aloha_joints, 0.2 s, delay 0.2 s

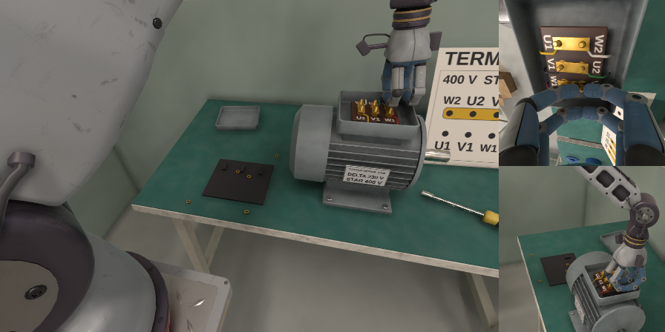R joints 31 46 80 -13 59 -27, 785 -374 227, -16 -13 -98, 99 5 -16, 5, tips 18 -10 131, 18 10 131, -18 6 130, -18 -6 130. Torso joints 455. Base. Camera 225 -214 535, 70 23 -68, 25 -96 -7
[0.545, 0.799, 1.400, -0.226, 1.022, -0.479, 0.04, 0.018, -0.010, 0.131, 0.018, 0.010, 0.131, -0.018, 0.006, 0.130, -0.018, -0.006, 0.130, 0.455, 0.000, 0.000, 0.000]

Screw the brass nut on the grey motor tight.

[0.557, 0.817, 1.369, -0.196, 1.084, -0.222, 0.00, 0.018, -0.006, 0.128, 0.018, 0.005, 0.129, -0.018, 0.003, 0.128, -0.018, -0.003, 0.128, 0.455, 0.000, 0.000, 0.000]
